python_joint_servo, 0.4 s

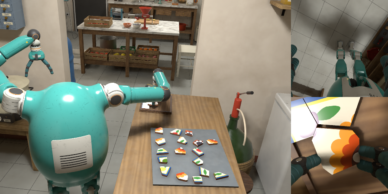R joints 13 79 0 76 80 -93 25, 353 -629 33, 1 4 -100, 82 -58 -1, 52, tips 0 -35 136, 12 34 136, -12 33 136. L joints 99 51 -50 96 -75 115 -18, 420 128 314, 0 0 -100, 0 -100 0, 126, tips 0 75 145, 12 -74 147, -12 -74 147. Torso joints 486. Base. Camera -1276 41 993, 83 -30 -46, -32 -95 4
right.servo_j([0.226, 1.374, 0.004, 1.322, 1.391, -1.614, 0.438])
right.gripper.move(0.052)
right.move_thumb(0.000, -0.035, 0.136)
right.move_index(0.012, 0.034, 0.136)
right.move_middle(-0.012, 0.033, 0.136)
left.servo_j([1.736, 0.898, -0.874, 1.676, -1.306, 2.004, -0.321])
left.gripper.move(0.126)
left.move_thumb(0.000, 0.075, 0.145)
left.move_index(0.012, -0.074, 0.147)
left.move_middle(-0.012, -0.074, 0.147)
torso.move(0.486)
base.move(0.000, 0.000, 0.000)

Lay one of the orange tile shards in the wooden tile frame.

right.servo_j([0.222, 1.355, 0.001, 1.316, 1.390, -1.602, 0.441])
right.gripper.move(0.037)
right.move_thumb(0.000, -0.026, 0.132)
right.move_index(0.012, 0.026, 0.132)
right.move_middle(-0.012, 0.027, 0.134)
base.move(0.000, 0.000, -0.001)
